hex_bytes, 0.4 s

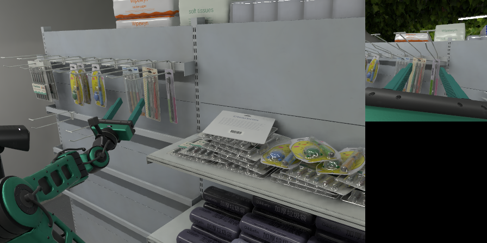R -200 272 1180, 32 -43 85, 94 0 -35, 79. Camera 464, -2 29 96, 100 6 0

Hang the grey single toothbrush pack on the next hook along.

666958BC072D800784680
